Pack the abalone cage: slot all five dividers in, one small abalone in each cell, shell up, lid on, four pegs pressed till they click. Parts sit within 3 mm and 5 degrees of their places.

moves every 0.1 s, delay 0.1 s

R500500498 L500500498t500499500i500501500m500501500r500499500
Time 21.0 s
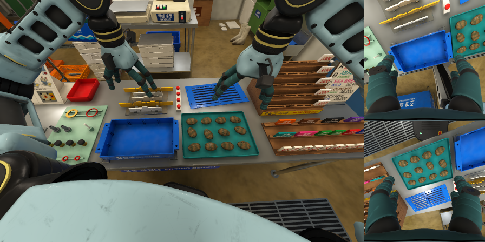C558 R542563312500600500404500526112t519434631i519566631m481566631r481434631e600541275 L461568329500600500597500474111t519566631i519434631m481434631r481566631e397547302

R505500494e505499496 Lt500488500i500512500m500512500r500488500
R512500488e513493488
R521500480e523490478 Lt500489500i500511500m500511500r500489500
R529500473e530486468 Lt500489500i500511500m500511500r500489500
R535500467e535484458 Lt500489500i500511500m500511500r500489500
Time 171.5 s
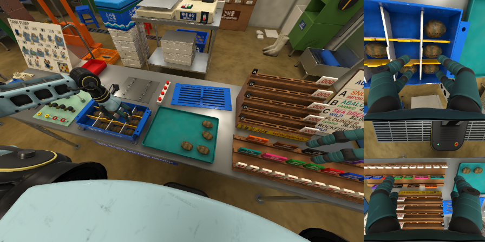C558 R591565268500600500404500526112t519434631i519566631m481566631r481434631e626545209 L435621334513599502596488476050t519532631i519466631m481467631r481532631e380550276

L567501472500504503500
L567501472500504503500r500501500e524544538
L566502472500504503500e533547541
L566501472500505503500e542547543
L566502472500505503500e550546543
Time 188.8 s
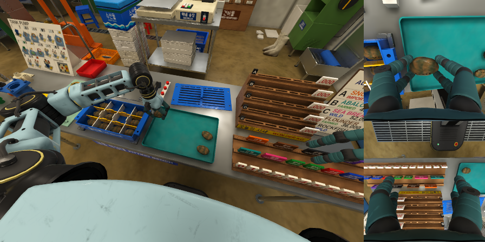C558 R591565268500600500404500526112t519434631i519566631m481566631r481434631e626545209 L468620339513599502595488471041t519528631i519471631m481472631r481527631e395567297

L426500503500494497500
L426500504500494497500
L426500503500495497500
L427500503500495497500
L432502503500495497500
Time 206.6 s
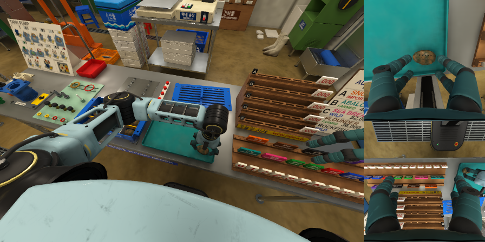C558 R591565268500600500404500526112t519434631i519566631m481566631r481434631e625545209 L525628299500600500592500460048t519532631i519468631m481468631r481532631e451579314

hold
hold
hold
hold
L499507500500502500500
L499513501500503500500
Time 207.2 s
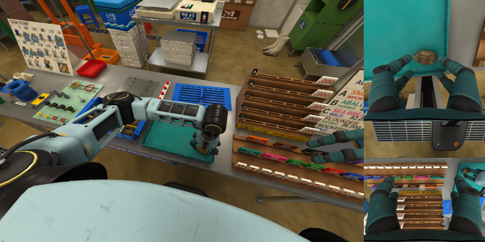C558 R591565268500600500404500526112t519434631i519566631m481566631r481434631e625545209 L525629299500600500592500460048t519532631i519468631m481468631r481532631e450580314

L499520501
L499523500
L499522500
L499519499
L499512499
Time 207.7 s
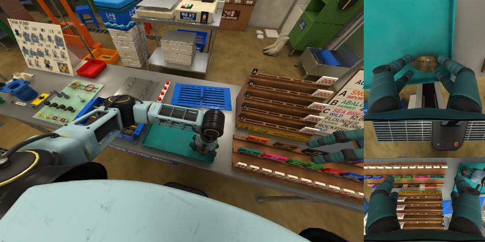C558 R590565268500600500404500526112t519434631i519566631m481566631r481434631e625545209 L525636300500600500591500458048t519532631i519468631m481468631r481532631e450582313

L499506499
hold
hold
Lt500495500i500505500m500505500r500495500
hold
Lt500495500
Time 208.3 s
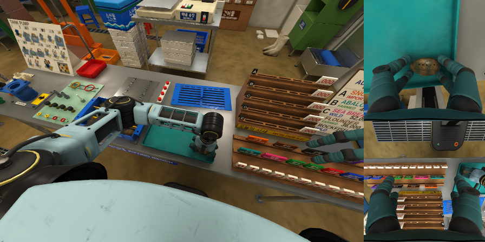C558 R591565268500600500404500526112t519434631i519566631m481566631r481434631e625545209 L525638300500600500591500458045t519530631i519468631m481470631r481531631e450583312

Lt500495500i500505500m500505500r500495500
Li500505500m500501500r500495500
Li500506500r500495500
L499497499i500503499m500503499r500497499
L499489499
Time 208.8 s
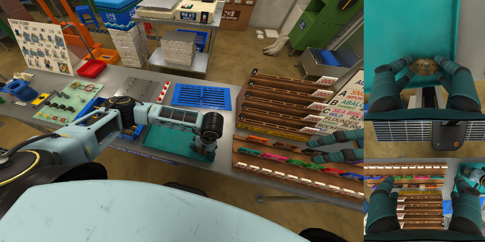C558 R591565268500600500404500526112t519434631i519566631m481566631r481434631e625545209 L525638300500600500591500458039t519525631i519471632m481471631r481529631e450583313

L499476500
L498462500
L488457505
L474459514500499500500
L458469522
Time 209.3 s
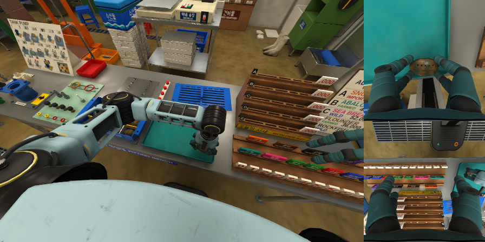C558 R590565268500600500404500526112t519434631i519566631m481566631r481434631e625545209 L523626300501600500591500458037t519525631i519472631m481472631r481528631e447577315

L447482529499498501500
L440492532499498501500
L438497534500497501500
L437500534
L437500534500497501500
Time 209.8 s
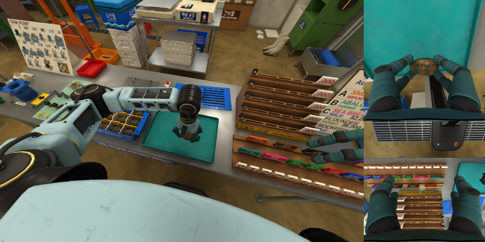C558 R591565268500600500404500526112t519434631i519566631m481566631r481434631e625545209 L505620311501600500592499460037t519525631i519472631m481472631r481528631e428573315

L436501534
L437500534500498501500
L437500534500498501500
L438500534500497500500
L438500534
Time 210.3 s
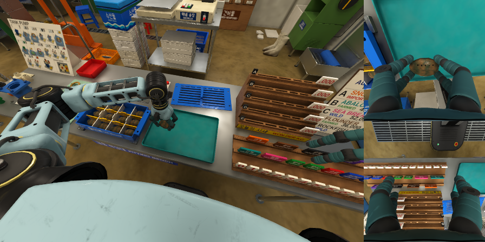C558 R591565268500600500404500526112t519434631i519566631m481566631r481434631e626545209 L477620328500600499593499463037t519525631i519472631m481472631r481528631e401566304

L437500533501497501500
L438500533501497501500
L438500533
L438500534500498501500
L438500534500498501500
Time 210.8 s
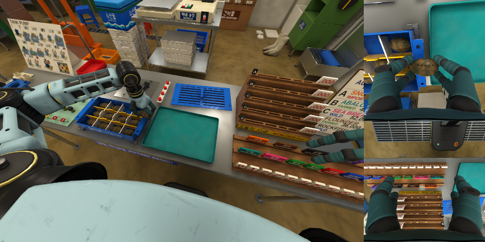C558 R591565268500600500404500526112t519434631i519566631m481566631r481434631e626545209 L452620342500600499594499467037t519525631i519472631m481472631r481528631e390560294

L439500533501497500500
L442501531501497500500
L452508525
L465518518
L479525510
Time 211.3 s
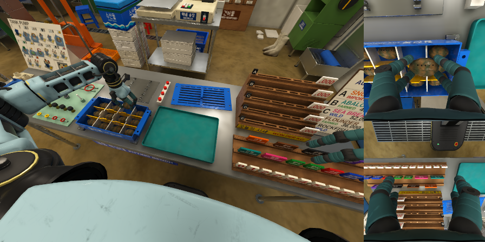C558 R591565268500600500404500526112t519434631i519566631m481566631r481434631e626545209 L429622356501600499595499470037t519525631i519472631m481472631r481528631e388559290

L490526504
L497520501
hold
L500505499
hold
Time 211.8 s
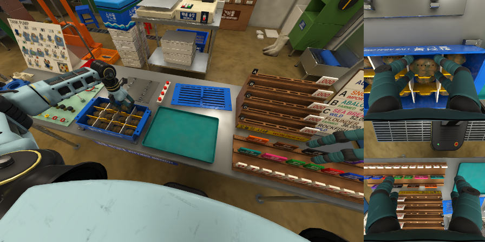C558 R591565268500600500404500526112t519434631i519566631m481566631r481434631e626545209 L425630358500600499595500470037t519525631i519472631m481472631r481528631e388560291

hold
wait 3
L501499498
hold
L501500498
hold
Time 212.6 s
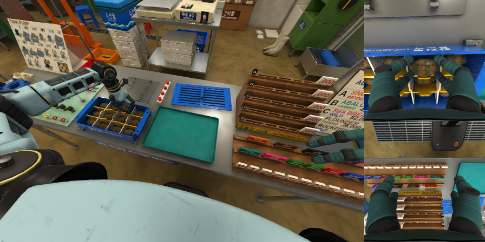C558 R591565268500600500404500526112t519434631i519566631m481566631r481434631e626545209 L425630358500600500595500470037t519525631i519472631m481472631r481528631e388560291

hold
Lt500501500i500501500m500501500r500499500
Lt500509501i500493501m500494501r500507501
Lt500517500i500485500m500485500r500515500
Lt500518500i500483500m500483500r500516500
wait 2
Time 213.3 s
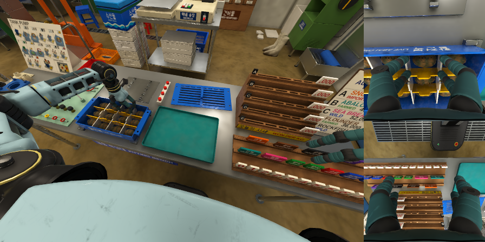C558 R591565268500600500404500526112t519434631i519566631m481566631r481434631e626545209 L425630358500600500595500470068t519542632i519458631m481458631r481542631e388560291

hold
Li500499500
L500495499r500501500
L500488499
L499477497
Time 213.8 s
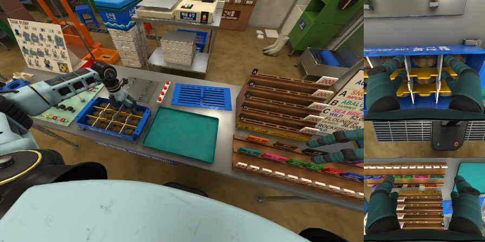C558 R591565268500600500404500526112t519434631i519566631m481566631r481434631e626545209 L425629358500600500595500470075t519545631i519454631m481454631r481545631e388560291

L496467493
L490460485500499500500
L482459473
L475460464500498500500
L471463458
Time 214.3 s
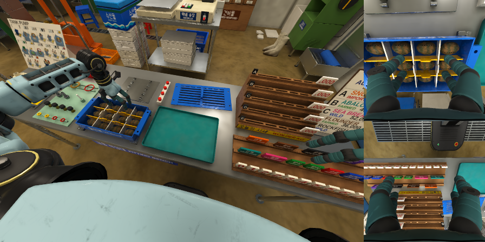C558 R591565268500600500404500526112t519434631i519566631m481566631r481434631e626545209 L420614351500600501596500471075t519545631i519454631m481454631r481546631e383553283

L471466458499498500500
L473469461
L477475467
L483481475499499500500
L489488483
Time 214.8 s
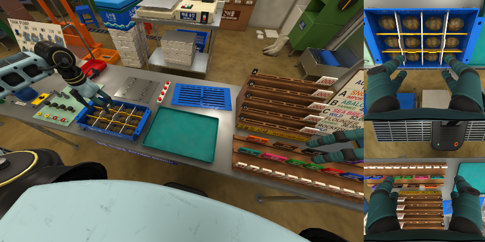C558 R591565268500600500404500526112t519434631i519566631m481566631r481434631e626545209 L410602337500600501596500473075t519545631i519454631m481454631r481546631e377544266

L494493490
hold
hold
hold
L497503500500504502500t499507500i500494500m500494500r500507500
L494505503501509503500t499519500i500482500m500482500r500519500
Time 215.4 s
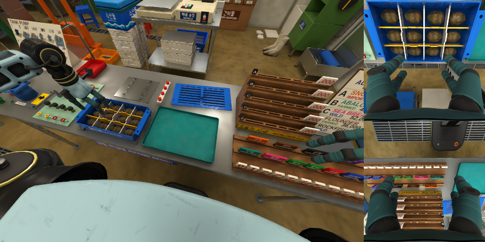C558 R591565268500600500404500526112t519434631i519566631m481566631r481434631e626545209 L409600335500600500596500473075t519546632i519454631m481454631r481546631e377543264

L490509506501516505500t500519500i500481500m500481500r500519500
L487511508502521507500t500513499
L484514510503527508500
L481516511503531510500
L480517512503533511500
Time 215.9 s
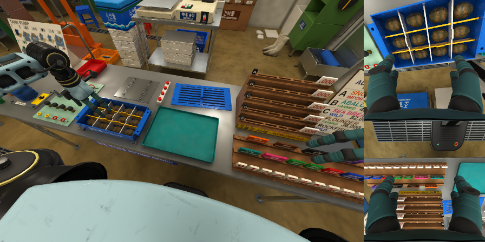C558 R591565268500600500404500526112t519434631i519566631m481566631r481434631e626545209 L404604338492600503585508448111t519566631i519434631m481434631r481566631e377543265

L480518512503534511500
L480518512504534511500e500505503
L479518512504534511500
L479517513504534511500
L479517512503534510500
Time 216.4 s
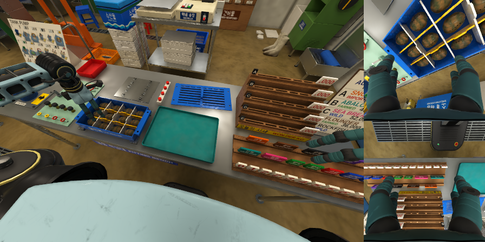C558 R591565268500600500404500526112t519434631i519566631m481566631r481434631e626545209 L395612344481597514549522416111t519566631i519434631m481434631r481566631e377544265

L480517512503533510500
L481517510503530510500
L486520508503524508500
L490523505502516505500
L494525502502509502500
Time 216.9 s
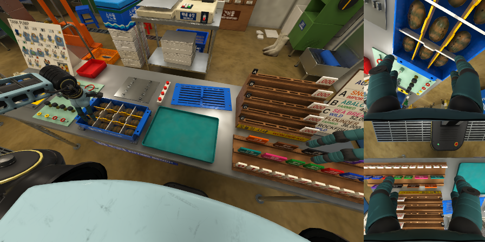C558 R591565268500600500404500526112t519434631i519566631m481566631r481434631e626545209 L388618349477594526509529405111t519566631i519434631m481434631r481566631e377543264

L497526500501504501500
L499521499
L500515499
L500509499
hold
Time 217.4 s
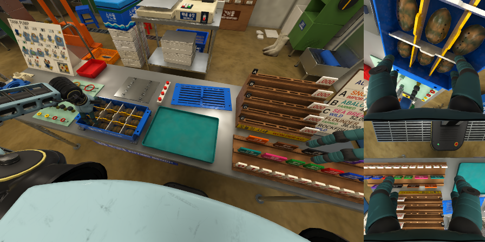C558 R591565268500600500404500526112t519434631i519566631m481566631r481434631e626545209 L386628350478593529501530405111t519566631i519434631m481434631r481566631e377545267

L502502498
L504501498
L504501498
hold
hold
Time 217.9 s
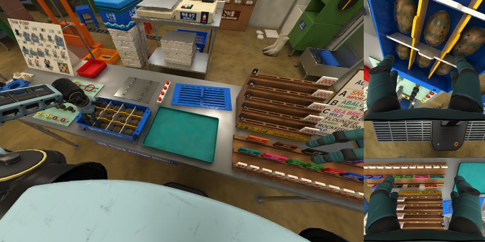C558 R591565268500600500404500526112t519434631i519566631m481566631r481434631e626545209 L387629350478593529501530405111t518566631i519434631m481434631r481566631e377545267

Lt501499500
hold
L500500499
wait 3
L499494499
L498487499
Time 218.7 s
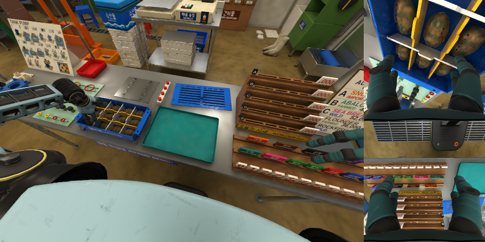C558 R591565268500600500404500526112t519434631i519566631m481566631r481434631e626545209 L388629350478593529501530405111t519566631i519434631m481434631r481566631e377545267

L498478499
L498474500
L491477507
L484486515
L481499518
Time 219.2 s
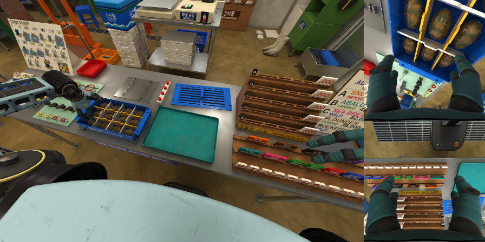C558 R591565268500600500404500526112t519434631i519566631m481566631r481434631e626545209 L385620352478593529501530405111t519566631i519434631m481434631r481566631e377543266

L483510517
L488518510
L494522504
L498519500
L499514499
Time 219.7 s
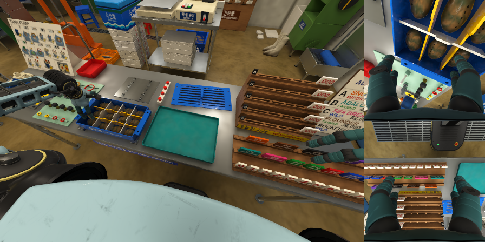C558 R591565268500600500404500526112t519434631i519566631m481566631r481434631e626545209 L380626357478593529501530405111t519566631i519434631m481434631r481566631e378547270

L500509499
L500505499
L498502498
L496500497
L495500496t499500500
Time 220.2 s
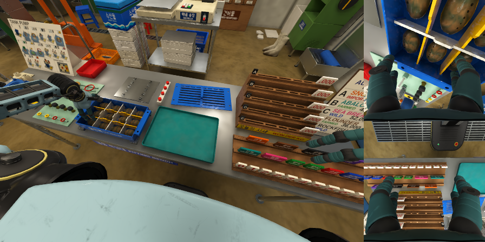C558 R591565268500600500404500526112t519434631i519566631m481566631r481434631e626545209 L380629356478593529501530405111t519566631i519434631m481434631r481566631e378547270

L494500496
Lt499501500
hold
hold
hold
hold
